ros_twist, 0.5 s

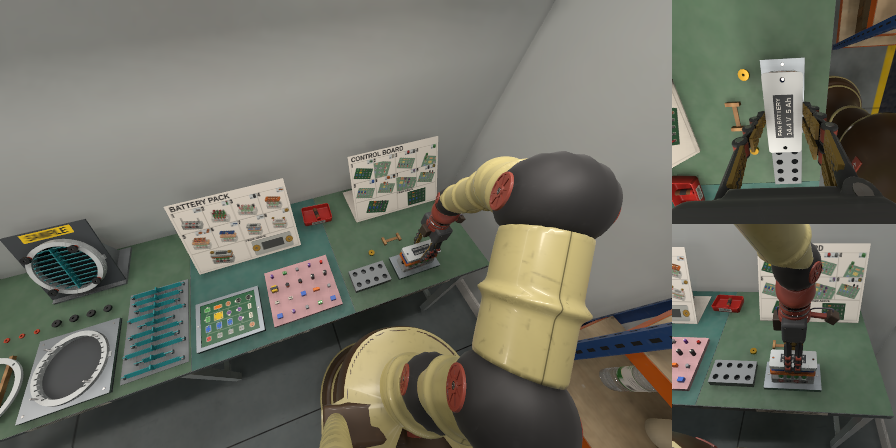R 464 -157 126, 0 0 -100, -96 -27 0, 57. Base. Camera 47 186 938, 55 -3 -83, -5 -100 0

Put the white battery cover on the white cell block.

twist: {linear: {x: -0.001, y: 0.001, z: -0.014}, angular: {x: 0.00, y: 0.00, z: 0.00}}
gripper: {position: 0.048}
cmd_vel: {linear: {x: 0.000, y: 0.000}, angular: {z: 0.000}}
